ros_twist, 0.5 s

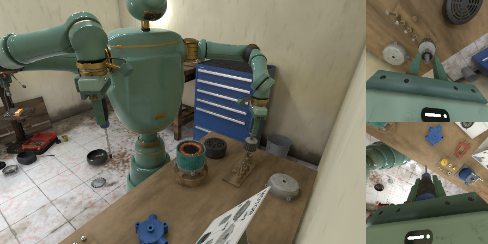R 424 -332 413, 0 0 -100, 87 -49 0, 29. L 476 291 203, 0 0 -100, -79 62 0, 30. Base. Camera 971 -456 676, -72 52 -47, 58 82 1

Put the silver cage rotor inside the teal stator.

right_twist: {linear: {x: 0.000, y: 0.000, z: 0.000}, angular: {x: 0.00, y: 0.00, z: 0.00}}
right_gripper: {position: 0.019}
left_twist: {linear: {x: 0.002, y: -0.001, z: -0.003}, angular: {x: 0.00, y: 0.00, z: 0.00}}
left_gripper: {position: 0.000}
cmd_vel: {linear: {x: 0.000, y: 0.000}, angular: {z: 0.000}}
